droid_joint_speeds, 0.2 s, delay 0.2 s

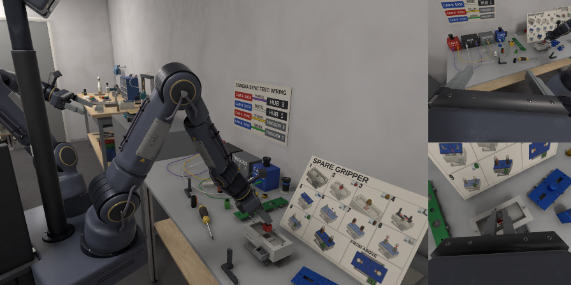R joints 12 21 -15 122 57 -23 128, 448 -441 989, 48 -42 -77, -65 -76 0, 11. L joints 25 -31 -29 113 38 86 77, 250 341 1284, 69 -58 -43, -66 -75 -5, 110. Torso joints 590. Base. Camera -253 -835 1497, 71 63 -30, 67 -75 0

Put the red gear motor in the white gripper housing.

[0.09, 0.07, 0.07, 0.01, -0.18, -0.05, 0.18, 1.00, 0.00, 0.00, 0.00, 0.00, 0.00, 0.00, 0.00, 0.00, 0.000, 0.000, 0.000, 0.00]
